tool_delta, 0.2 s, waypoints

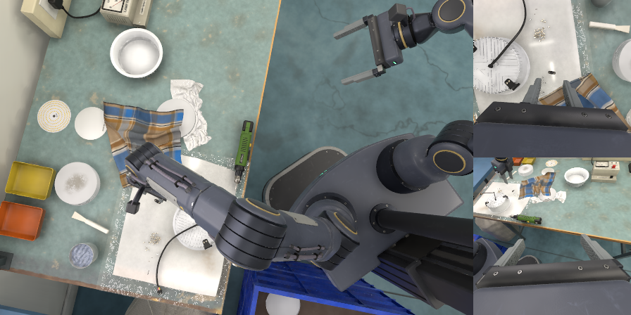R 264 716 329, -75 66 -11, -11 4 99, 110. L -231 881 -2, -16 94 -32, -90 -1 43, 42. Camera 1743, 0 99 12, 100 0 0

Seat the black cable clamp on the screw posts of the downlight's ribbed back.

L500504526499498507500
